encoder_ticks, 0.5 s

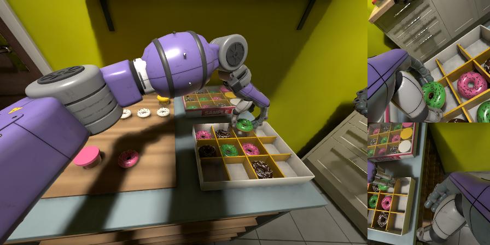R joints 133 84 -65 75 -63 111 -148, 411 -440 181, -41 68 -61, 81 -3 -59, 39, tips 15 20 124, 21 74 125, 4 74 125, -12 75 122. L joints 130 -3 -81 71 101 -64 -19, 503 -221 66, 0 0 -100, 1 100 0, 50, tips 16 -14 125, 24 -78 126, 7 -79 125, -10 -42 59. Torso joints 233. Base. Camera 221 -6 322, 76 -5 -65, -7 -100 0
3556,3007,1311,2899,1336,3312,359,39,15,20,124,21,74,125,4,74,125,-12,75,122,3530,2014,1122,2850,3194,1324,1831,50,16,-14,125,24,-78,126,7,-79,125,-10,-42,59,233,0,0,2048

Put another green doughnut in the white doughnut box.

3555,3007,1311,2899,1336,3311,359,39,15,20,125,21,74,125,4,74,125,-12,75,122,3536,2014,1102,2856,3205,1343,1835,35,16,-20,124,24,-76,125,6,-75,125,-10,-42,59,233,0,0,2048
